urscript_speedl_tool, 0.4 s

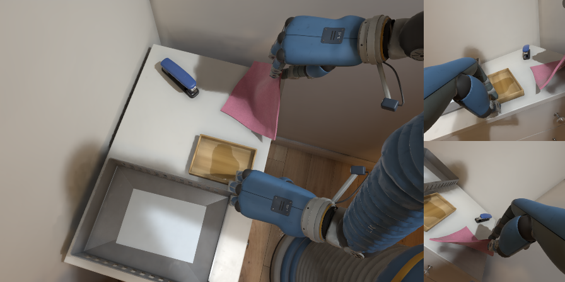R 177 653 405, -19 95 26, -95 -25 20, 0, tips 29 59 198, 35 83 201, 11 72 101, -19 69 90. L 104 784 139, -15 95 29, 95 22 -22, 0, tips 26 -57 198, 30 -91 200, 11 -70 120, -18 -64 107. Camera 817, 0 95 31, 100 0 0

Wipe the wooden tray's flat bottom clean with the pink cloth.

speedl(in_tool([0.080, 0.149, -0.171, 0.34, 0.33, -0.27]), a=5) # right
rq_move(255) # right
set_thumb([0.000, 0.000, 0.000]) # right
set_index([0.000, 0.000, 0.000]) # right
set_middle([0.000, 0.000, 0.000]) # right
set_ring([0.000, 0.000, 0.000]) # right
speedl(in_tool([-0.002, -0.001, 0.001, 0.00, 0.00, 0.00]), a=5) # left
rq_move(255) # left
set_thumb([0.001, 0.001, 0.000]) # left
set_index([0.001, 0.003, 0.001]) # left
set_middle([0.000, 0.000, 0.000]) # left
set_ring([0.000, 0.000, 0.000]) # left
